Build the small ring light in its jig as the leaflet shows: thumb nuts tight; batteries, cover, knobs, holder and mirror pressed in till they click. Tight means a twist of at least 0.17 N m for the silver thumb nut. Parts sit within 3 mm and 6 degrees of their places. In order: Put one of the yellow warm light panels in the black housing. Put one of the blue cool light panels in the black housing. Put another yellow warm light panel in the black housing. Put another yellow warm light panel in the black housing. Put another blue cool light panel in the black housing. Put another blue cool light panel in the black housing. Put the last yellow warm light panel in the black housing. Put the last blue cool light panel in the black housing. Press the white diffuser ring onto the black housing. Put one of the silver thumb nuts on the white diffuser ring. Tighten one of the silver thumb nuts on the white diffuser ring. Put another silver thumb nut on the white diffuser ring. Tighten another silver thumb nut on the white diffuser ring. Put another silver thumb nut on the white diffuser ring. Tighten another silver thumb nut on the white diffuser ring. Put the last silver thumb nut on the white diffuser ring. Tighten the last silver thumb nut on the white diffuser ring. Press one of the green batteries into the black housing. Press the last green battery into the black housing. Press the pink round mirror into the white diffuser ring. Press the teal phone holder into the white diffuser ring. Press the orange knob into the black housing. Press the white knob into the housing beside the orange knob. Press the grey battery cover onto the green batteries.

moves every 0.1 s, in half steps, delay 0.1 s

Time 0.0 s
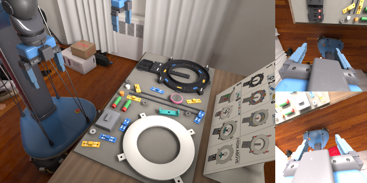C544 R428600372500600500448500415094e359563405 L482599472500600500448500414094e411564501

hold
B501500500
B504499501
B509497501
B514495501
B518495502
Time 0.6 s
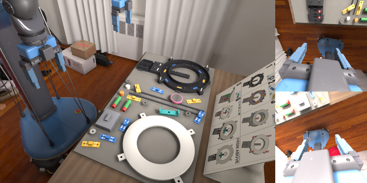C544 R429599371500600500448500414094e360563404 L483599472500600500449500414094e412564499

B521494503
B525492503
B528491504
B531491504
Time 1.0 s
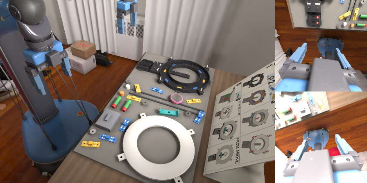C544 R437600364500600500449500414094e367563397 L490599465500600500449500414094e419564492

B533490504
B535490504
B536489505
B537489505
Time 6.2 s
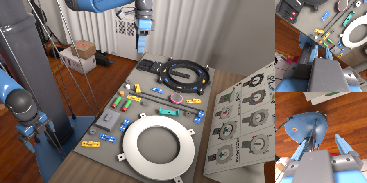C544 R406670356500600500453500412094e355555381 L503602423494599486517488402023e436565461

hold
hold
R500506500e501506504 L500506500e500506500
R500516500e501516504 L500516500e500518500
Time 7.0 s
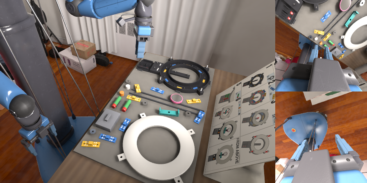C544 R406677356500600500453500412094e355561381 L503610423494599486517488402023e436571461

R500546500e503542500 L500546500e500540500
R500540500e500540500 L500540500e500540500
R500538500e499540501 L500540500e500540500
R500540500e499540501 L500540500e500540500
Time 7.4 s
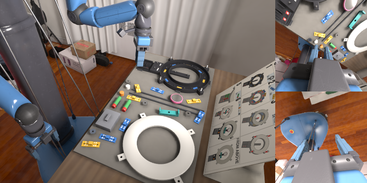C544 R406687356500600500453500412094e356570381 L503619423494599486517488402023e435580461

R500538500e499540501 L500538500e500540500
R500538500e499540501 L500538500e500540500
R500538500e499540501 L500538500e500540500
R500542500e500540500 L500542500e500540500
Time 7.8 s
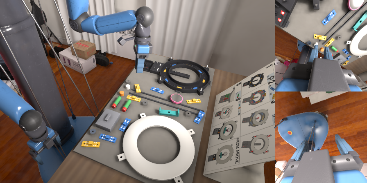C544 R406696356500600500453500412094e356579381 L503629423494599486517488402023e435589461

R500540500e500540500 L500540500e500540500
R500538500e499540501 L500538500e500540500
R500538500e499540501 L500538500e500540500
R500538500e499540501 L500538500e500540500
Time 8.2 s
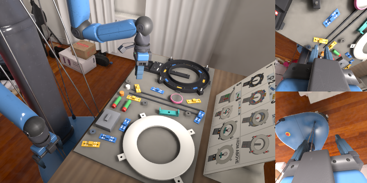C544 R406705356500600500453500412094e356588381 L503638423494599486517488402023e435598461

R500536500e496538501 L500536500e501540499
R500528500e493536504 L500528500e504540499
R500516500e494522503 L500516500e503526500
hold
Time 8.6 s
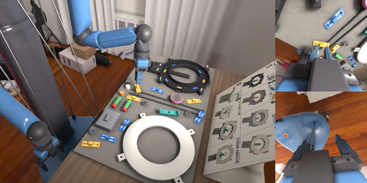C544 R406712356500600500453500412094e355597381 L503645423493599487517488402023e436607461

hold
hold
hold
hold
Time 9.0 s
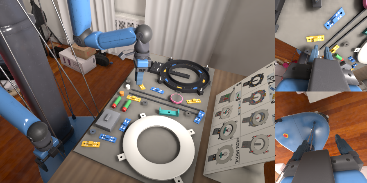C544 R406713356500600500453500412094e355598381 L503645423494599486517488402023e436608461

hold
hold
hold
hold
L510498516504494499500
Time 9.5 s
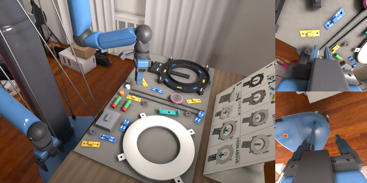C544 R406713356500600500453500412094e355598381 L503645423494599486517488402023e436608461

L519498531510486496500
L528500543514480495500
L529504547517478495500
L521512538514480495500
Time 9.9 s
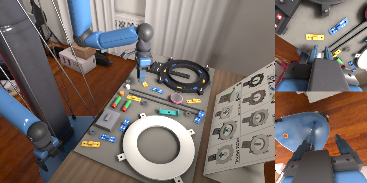C544 R406713356500600500453500412094e355598381 L507645428497600492526493404023e436608460

L512518524510486496500
L505514511
hold
hold
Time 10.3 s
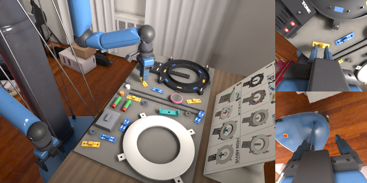C544 R406713356500600500453500412094e355598381 L510648434500600500536500407023e437608460

hold
L500512500
L499524499
L497526500
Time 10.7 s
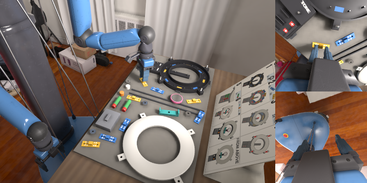C544 R406713356500600500453500412094e355598381 L510650434500600500536500407023e436608460

L499522499
L499512499
hold
hold
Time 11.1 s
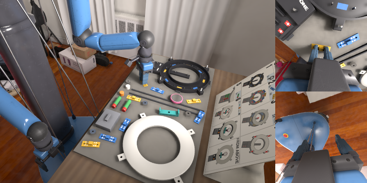C544 R406713356500600500453500412094e355598381 L510654434500600500536500407023e435608461

L500500500500498500477
hold
hold
hold
hold
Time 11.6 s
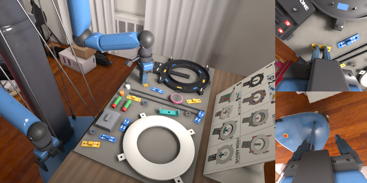C544 R406713356500600500453500412094e355598381 L510654434500600500537500407013e435608461

hold
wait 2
L500492500
L501482501500502500500
L504466501500508500500
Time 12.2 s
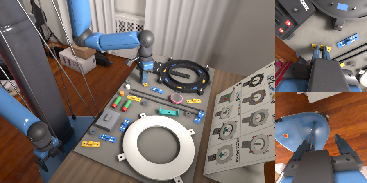C544 R406713356500600500453500412094e355598381 L510653434500600500536500407013e435608461

L508458506500514500500
L522460517500522500500
L538470530500530500500
L549484539501532499500
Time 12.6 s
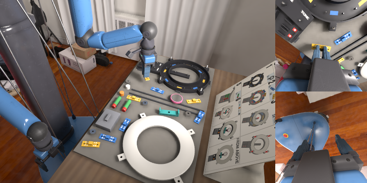C544 R406713356500600500453500412094e355598381 L513644437500600499523499403013e438608459

L553496543501534499500
L553498543501534499500
L553498543501534499500
L553500543501534501500
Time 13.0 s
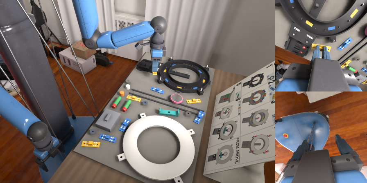C544 R406713356500600500453500412094e355598381 L525643446501600500498500400013e447608457

L555500542501532501500
L553504540503532500500
L546510539501532499500
L532518527500526500500
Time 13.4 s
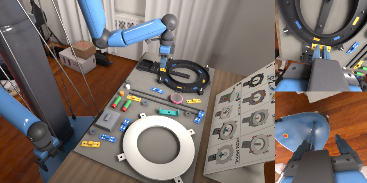C544 R406713356500600500453500412094e355598381 L537644456500600500473500404013e459607457

L520524514500518500500
L508516506501510499500
L501504501
hold
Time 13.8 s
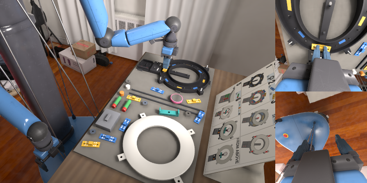C544 R406713356500600500453500412094e355598381 L540648459500600501461500408013e462607458

hold
L497508500
L494514503499500499500
L496516501
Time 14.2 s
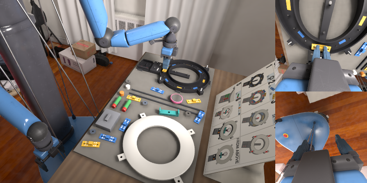C544 R406713356500600500453500412094e355598381 L540649459500600501461500408013e462607458

L500516500
L500514500
L500514500
hold
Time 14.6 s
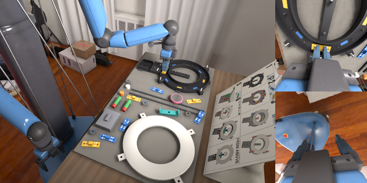C544 R406713356500600500453500412094e355598381 L540652459501600500461500408013e460607458

hold
L500502500500500500514
L500502500500500500507
hold
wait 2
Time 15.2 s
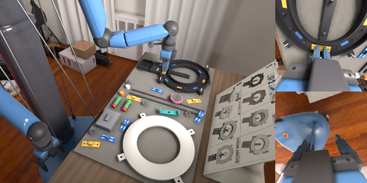C544 R406713356500600500453500412094e355598381 L540653459501600500461500408017e460607458

L500500500
hold
hold
L500488500
L499474499
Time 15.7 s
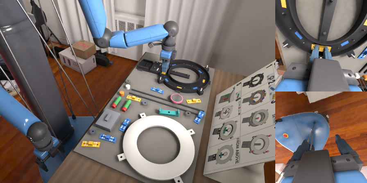C544 R406713356500600500453500412094e355598381 L540653459501600500461500408020e460607458

L500460492
L505456479501502501503
L516466451503506500500
L528482423506508500500
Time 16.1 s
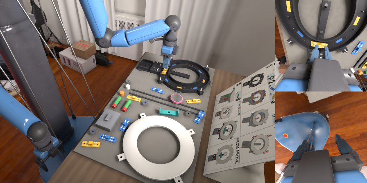C544 R406713356500600500453500412094e355598381 L540645455501600501460501408020e462607457

L534494406506508500500
L537498400504508499500
L534500397504508499500
L533502396504508499500
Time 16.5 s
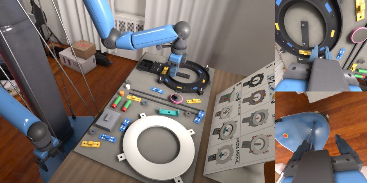C544 R406713356500600500453500412094e355598381 L548643435501600505455505411023e471604452

L531502397504508499500
L533500399504508499500
L535498399503508497500
L538496399503508497500
